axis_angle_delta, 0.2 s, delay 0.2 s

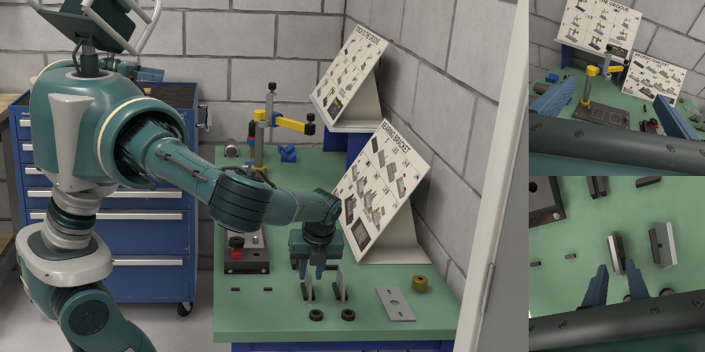R 365 -378 67, 18 30 -94, 86 -52 0, 26. L 386 400 357, 87 -48 -12, -47 -88 8, 110. Base. Camera -418 -1258 750, 55 75 -36, 82 -58 4

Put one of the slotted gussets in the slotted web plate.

right position: 0.0 0.0 -1.6; rotation: 0.16 -0.41 -0.90 0.4
base: 0.0 0.0 0.0
